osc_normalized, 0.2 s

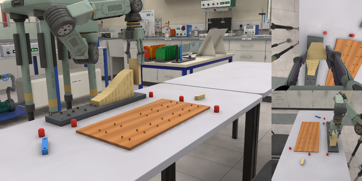R 481 80 937, 0 0 -100, 99 11 0, 53. Base. Camera 1323 -924 1081, -63 75 -22, 77 64 -4

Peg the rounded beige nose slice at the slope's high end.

[-0.040, -0.072, -0.075, 0.009, -0.013, -0.136, 0.34, 0.000, 0.000, 0.000]
